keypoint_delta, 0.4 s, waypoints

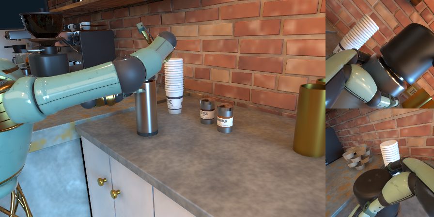R -66 104 854, -71 51 50, 58 1 82, 78, tips 12 -7 104, 17 83 105, 3 84 105. L -62 181 853, 93 -9 -35, -35 0 -94, 64, tips 13 -3 104, 17 -81 105, 3 -79 105. Camera 1333, -1 29 96, 100 4 0

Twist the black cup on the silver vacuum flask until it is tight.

R508501516498500468466499476t501499500i501502500m500492500 L500501501504499512494499485t500466494i499519501m500513499
